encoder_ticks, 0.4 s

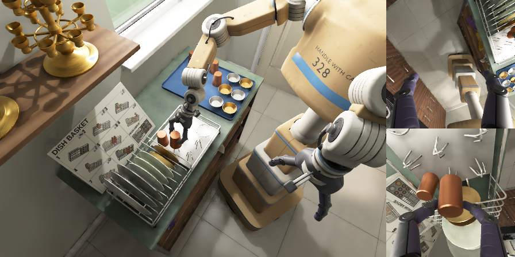R joints 65 33 -91 71 -44 -27 23, 539 -280 990, 45 3 -89, -6 100 0, 42, tips 0 -29 146, 0 29 146. L joints 130 6 -120 71 -82 45 -123, 441 172 1339, 0 0 -100, 0 -100 0, 126, tips 0 75 146, 0 -74 147. Torso joints 733. Base. Camera 728 179 1848, -28 -45 -85, -86 52 1
2792,2426,1014,2860,1552,1735,2306,42,0,-29,146,0,29,146,3531,2121,679,2857,1115,2563,648,126,0,75,146,0,-74,147,733,0,0,2048

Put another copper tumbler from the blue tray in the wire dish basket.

2735,2372,990,2735,1649,1776,2239,27,0,-17,143,0,10,141,3531,2121,679,2858,1115,2563,648,126,0,75,146,0,-74,147,733,0,0,2048
